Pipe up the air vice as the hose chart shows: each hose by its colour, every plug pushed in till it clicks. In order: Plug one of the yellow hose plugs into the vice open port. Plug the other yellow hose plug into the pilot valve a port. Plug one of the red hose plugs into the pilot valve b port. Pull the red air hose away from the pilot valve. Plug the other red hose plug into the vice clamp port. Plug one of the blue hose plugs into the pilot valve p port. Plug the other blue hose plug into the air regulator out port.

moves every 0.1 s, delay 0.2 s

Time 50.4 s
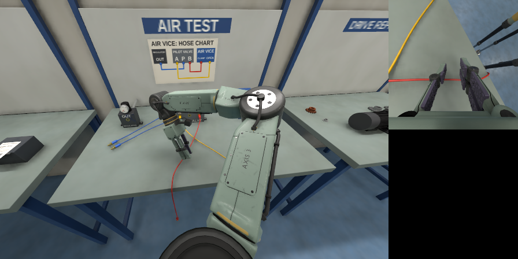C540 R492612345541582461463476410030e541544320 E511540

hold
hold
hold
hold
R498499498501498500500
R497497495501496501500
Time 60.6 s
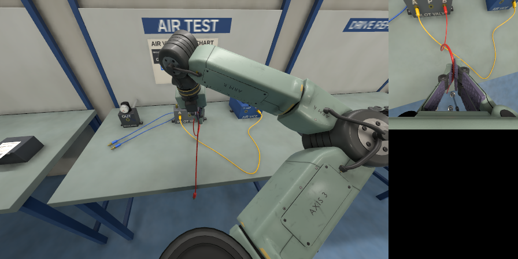C540 R507565356521589540598481490003e570542294 E511540

R511469531506499496500
R503472533506499496500e485490510
R494477534505499497500
R479489529
R467503521
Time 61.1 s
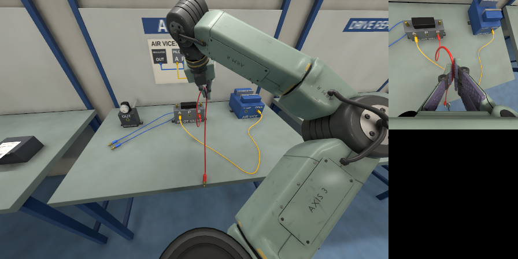C540 R510549373525584549597477490003e563535297 E511540

R462516511502499500500
R462524503
R464529497
R465531494
R467532493499500501500
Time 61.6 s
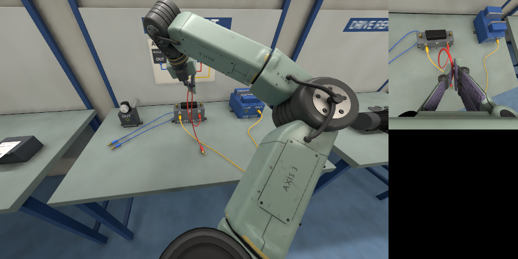C540 R492557378526582551597476490003e552534307 E511540

R468532492e485510518
R470532491498500501500
R470532491498500501500
R471532491498501502500
R471532490498501502500
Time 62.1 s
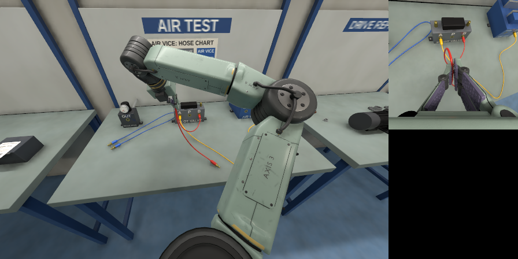C540 R476573375525583549597477490003e544539316 E511540

R471533491497500502500
R471533491496500502500
R471532492496501502500
R470533492496501502500
R471534493496500503500
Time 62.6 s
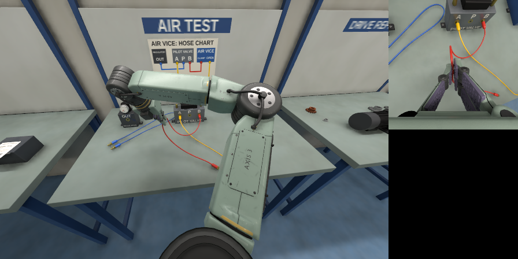C540 R459592369523587544597479490003e533545324 E511540

R472534493497500503500
R472534493496501503500
R472533494496501502500
R475529496497500502500e481519510
R479525496498500502500e484518508
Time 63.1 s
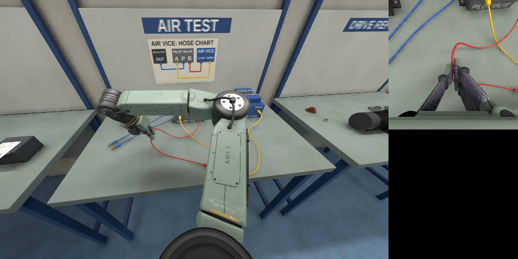C540 R443611366520591537598482490003e521554331 E511540

R484520497498500502500
R488515497
R492510498
R495506499
R497503500
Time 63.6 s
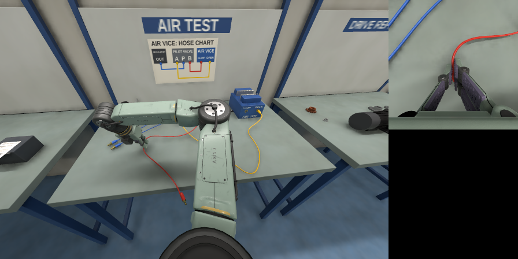C540 R435621364518592534598484490003e514560334 E511540

hold
R500500500
hold
hold
hold
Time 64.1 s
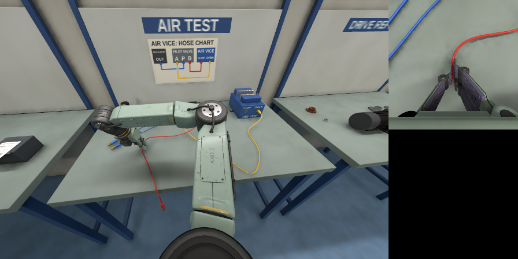C540 R434622364518592534598484490003e513561334 E511540

hold
hold
hold
hold
hold
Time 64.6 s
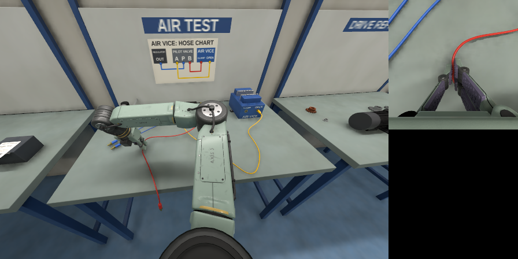C540 R434622364518592534598484490003e513561334 E511540

hold
hold
hold
hold
hold
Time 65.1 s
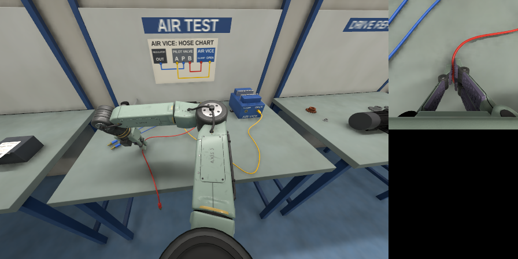C540 R434622364518592534598484490003e513561334 E511540

hold
hold
hold
hold
hold
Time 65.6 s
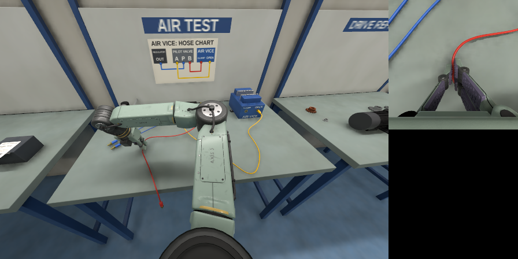C540 R434622364518592534598484490003e513561334 E511540

hold
hold
hold
hold
hold
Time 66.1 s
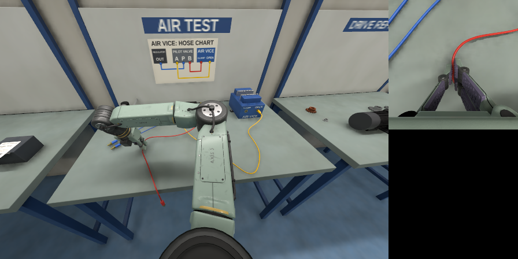C540 R434622364518592534598484490003e513561334 E511540

hold
hold
hold
hold
hold
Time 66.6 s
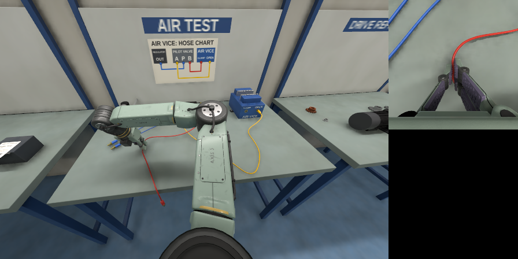C540 R434622364518592534598484490003e513561334 E511540

hold
hold
hold
hold
hold
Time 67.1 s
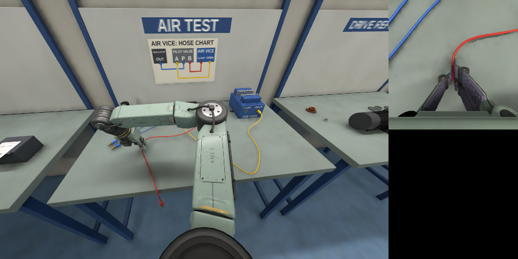C540 R434622364518592534598484490003e513561334 E511540

hold
hold
hold
hold
hold
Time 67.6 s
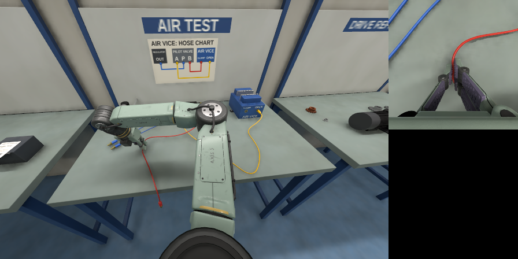C540 R434622364518592534598484490003e513561334 E511540

hold
hold
hold
hold
hold
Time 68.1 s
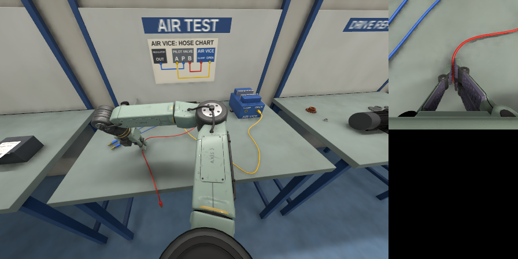C540 R434622364518592534598484490003e513561334 E511540

hold
hold
hold
hold
hold
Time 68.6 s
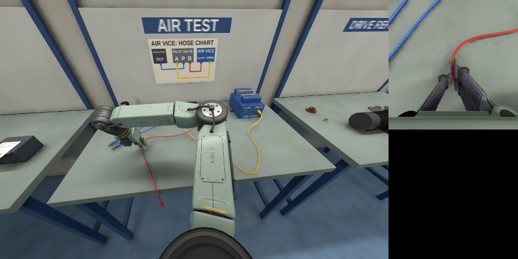C540 R434622364518592534598484490003e513561334 E511540

hold
hold
hold
R502497500499500501500
R504493501
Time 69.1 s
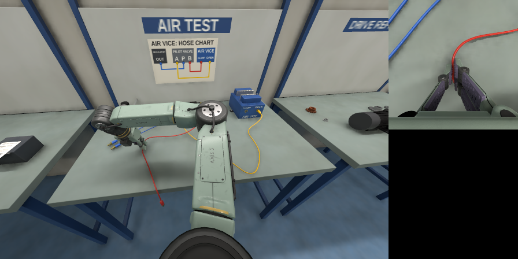C540 R434622364518592534598484490003e513561334 E511540

R507487502
R510480503501498499500
R514472504501494499500
R518467505502491499500
R522461506502488498500
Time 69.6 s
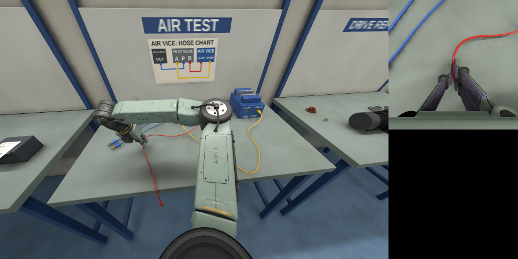C540 R438615365517592535599485493003e519556332 E511540

R524457507503485498500
R525457507503485499500
R526458506503485499500
R527458507503485499500e532492484
R528460506503485499500
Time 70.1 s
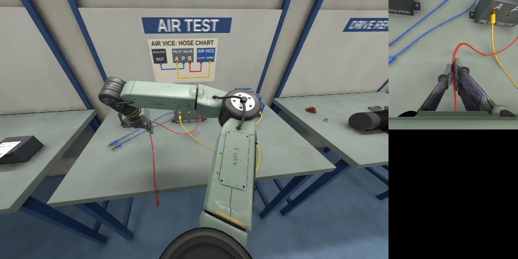C540 R450593368509590542597483516003e535547324 E511540

R530461507502486499500
R531461508502486500500
R533461508503486500500
R534463507503486500500
R535466507502486500500
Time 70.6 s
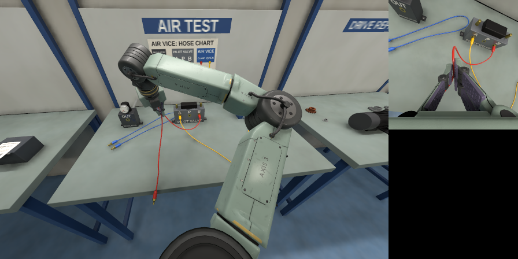C540 R468569372496587548588480544003e552546314 E511540

R536468508501486500500
R538470508501487500500e518509488
R539472508500487500500
R542475508500486499500
R542478508500486499500
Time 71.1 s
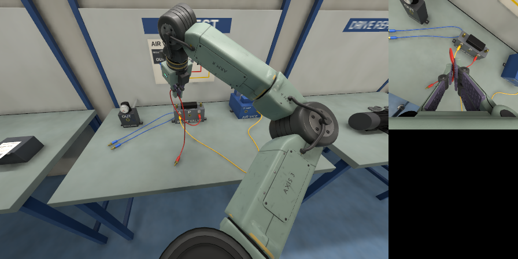C540 R486553376484586548575479563003e563549307 E511540

R545481508500486500500
R545485507500486500500
R547488507500486500500e511498486
R546490507501486500500e508495489
R549491507501486499500
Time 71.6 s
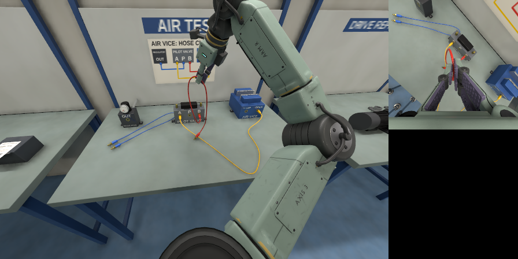C540 R513542380470586540554480582003e569551301 E511540

R548495508500486499500e501495496
R544496507500488500500e500490493
R541496506501490500500e499490496
R534497504501494499500
R526499504500497499500
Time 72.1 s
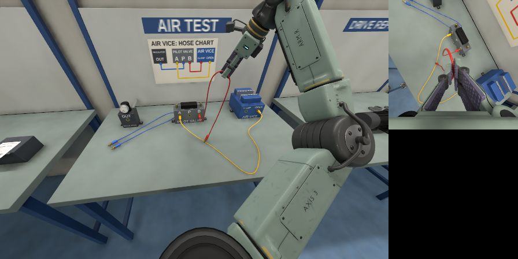C540 R538539384461586533533480592003e570548298 E511540

R517500503
R510500501
R504500500
hold
hold
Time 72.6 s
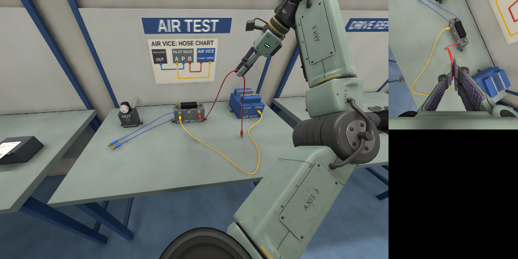C540 R546539385461586532530479593003e569546298 E511540

hold
hold
hold
hold
hold
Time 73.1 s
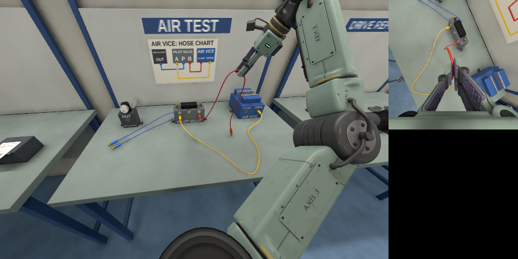C540 R546539385461586532530479593003e569546298 E511540

hold
R498501499
R494502498
R487504497
R481506495500499500500
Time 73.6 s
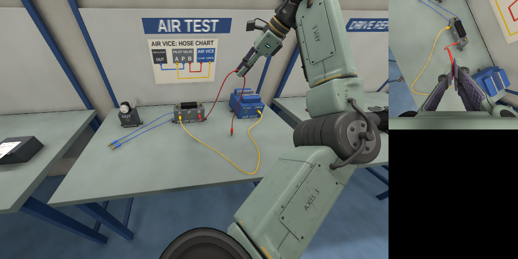C540 R546539384461586532530479593003e569547298 E511540

R474509493500498500500
R468510492500498500500
R463510492500497501500
R459511491499496501500
R459511491499497500500
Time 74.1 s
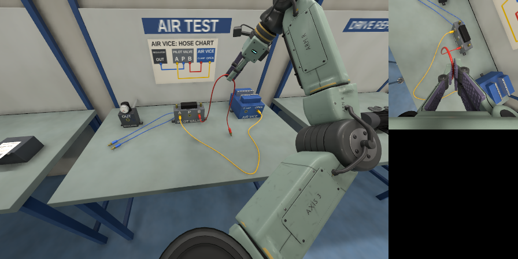C540 R532543381461586532528479594003e572552297 E511540

R459512491500497500500
R459515491500497500500
R461518492499497500500
R463519492498498499500
R464521492498498498500
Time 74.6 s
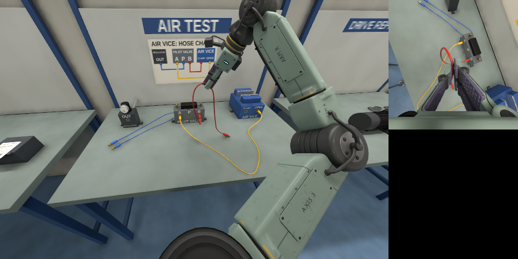C540 R510550377460587529523479595003e571555300 E511540

R466524492499498498500
R467527492499498499500
R469529492499498499500
R471530492499498499500e495513510
R473532492499498499500e495515510
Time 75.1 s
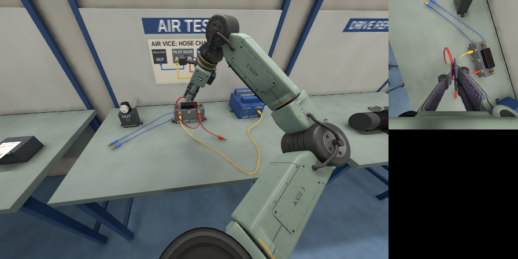C540 R489565372462589525518481596003e569559305 E511540

R474535493498498498500
R475536494498498497500
R477535494498498497500
R479537494498498497500
R482538495498499496500
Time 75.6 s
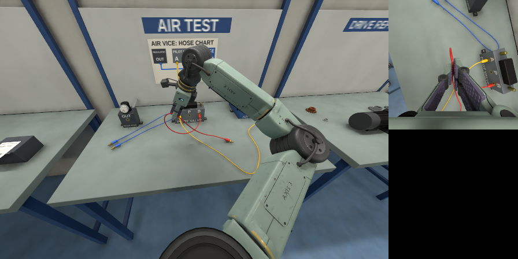C540 R475583368465591521514483598003e565565310 E511540

R484540495497499496500
R485540496498499496500
R486539496498498496500
R488538496498498496500
R490534497498499497500
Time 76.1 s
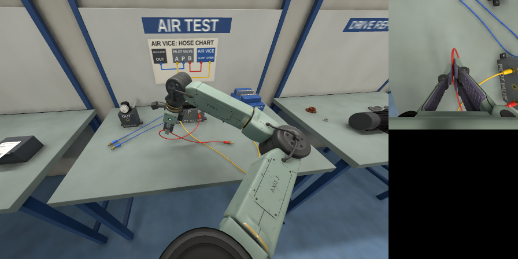C540 R466605366472595516510487599003e561571315 E511540

R492530498499500497500
R494523499499500498500
R495517499499500499500
R497512499499500499500
R498508499
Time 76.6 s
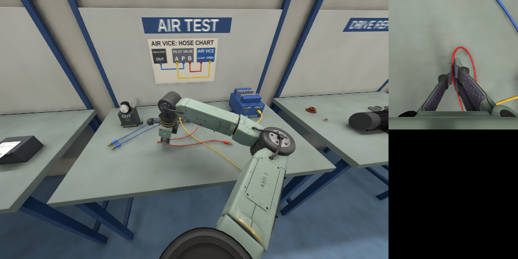C540 R462619365476596513509489599003e558576319 E511540

R499504500
hold
hold
hold
hold
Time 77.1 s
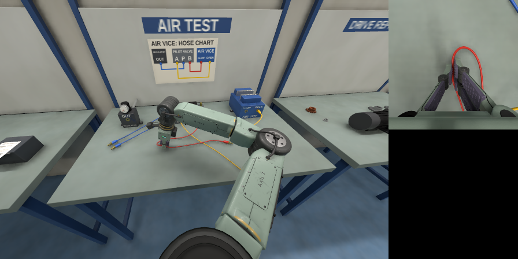C540 R462622365476596512509490599003e557576319 E511540

hold
hold
R500500500500500500527
hold
hold
hold
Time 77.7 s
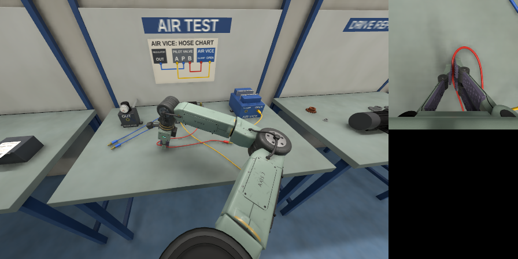C540 R462622365476596512509490599011e557576319 E511540

hold
hold
R500498499
R500492499
R502484498500501500500e499494500
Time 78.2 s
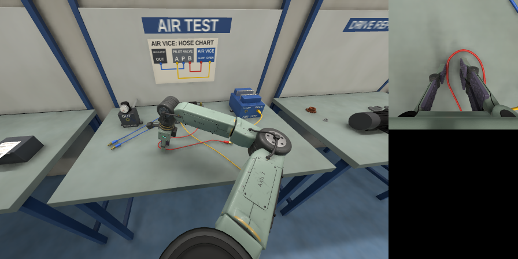C540 R462622365476596512509490599030e557576319 E511540

R505476497500505500500e501489498
R507473497501510501500e504485495
R509477498501515501500e507487493
R511485499501518501500
R512490500501518502500
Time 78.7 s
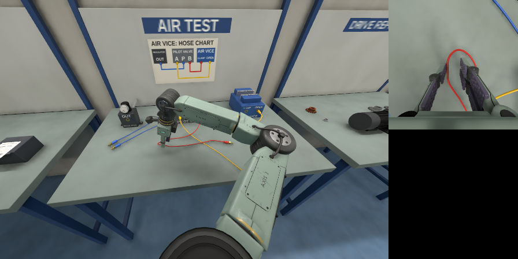C540 R465610363478596516523489597030e559571317 E511540

R512490500502519502500
R513491500502519501500
R513493501501519501500
R513494502501518501500
R514494502502518501500
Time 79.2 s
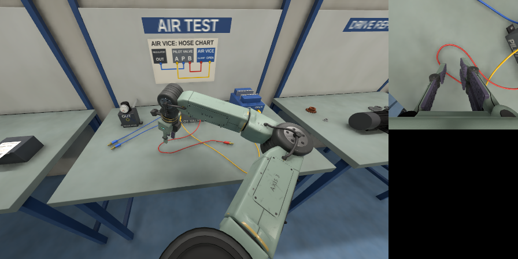C540 R471606363482595526552487584030e564565312 E511540

R514494502502519501500
R514495502502519500500
R514495503502519500500
R514496503502519500500
R514496503502519500500
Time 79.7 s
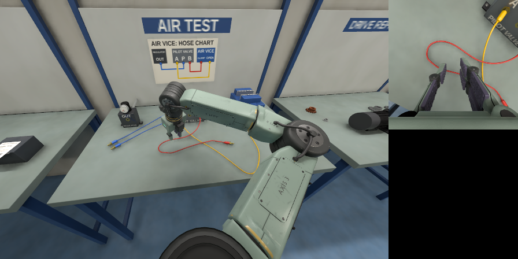C540 R479602364492594534580486558030e566559308 E511540

R514497503502519500500
R514497502502518500500
R515497502502519500500
R515496503502519499500
R513497504502518499500e496493501
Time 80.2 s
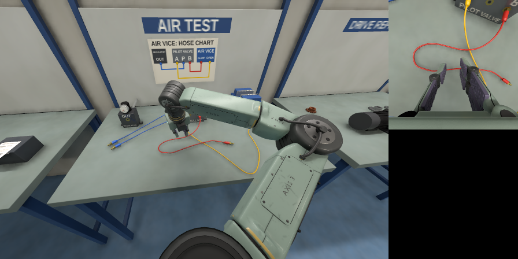C540 R486601366503592538594484529030e566554306 E511540

R513497504502519499500
R514498504502519499500
R514498504502519499500
R514498504502519499500
R514498505502518499500
